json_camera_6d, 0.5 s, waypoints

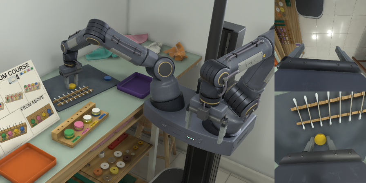R -347 -34 1865, -5 85 52, -75 31 -58, 41. L 221 135 1174, -5 85 52, 79 35 -50, 110. Base. Camera 977, 5 -85 -52
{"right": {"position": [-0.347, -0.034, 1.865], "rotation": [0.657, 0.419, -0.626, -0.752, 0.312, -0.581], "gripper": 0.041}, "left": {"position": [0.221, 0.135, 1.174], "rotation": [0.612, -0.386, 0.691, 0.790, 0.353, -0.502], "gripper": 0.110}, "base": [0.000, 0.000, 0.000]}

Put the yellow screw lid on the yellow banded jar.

{"right": {"position": [-0.338, -0.060, 1.828], "rotation": [0.690, 0.405, -0.600, -0.722, 0.327, -0.610], "gripper": 0.031}, "left": {"position": [0.221, 0.135, 1.174], "rotation": [0.612, -0.386, 0.690, 0.790, 0.353, -0.502], "gripper": 0.110}, "base": [0.000, 0.000, 0.000]}
